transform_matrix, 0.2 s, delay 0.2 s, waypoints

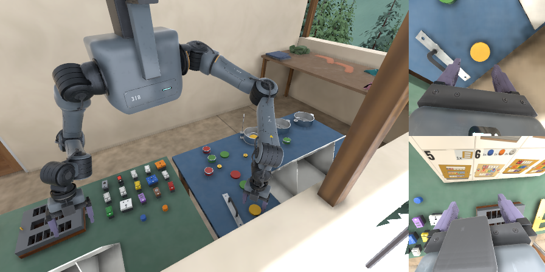R 249 -427 182, 17 -18 -97, -1 -98 18, 94. L 518 196 71, 0 0 -100, 91 42 0, 72. Base. Camera 824 -267 835, -66 46 -60, 59 81 -3
right matrix: 0.985 -0.013 0.171 0.249 0.018 -0.984 -0.177 -0.427 0.171 0.177 -0.969 0.182; gripper: 0.094
left matrix: -0.423 0.906 0.005 0.518 0.906 0.423 0.000 0.196 -0.002 0.004 -1.000 0.071; gripper: 0.072
base: 0.000 0.000 0.000

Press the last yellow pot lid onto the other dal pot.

right matrix: 0.985 -0.013 0.171 0.249 0.018 -0.984 -0.176 -0.427 0.171 0.177 -0.969 0.182
left matrix: -0.423 0.906 0.006 0.518 0.906 0.423 -0.001 0.197 -0.003 0.005 -1.000 0.070
base: 0.000 0.001 0.000
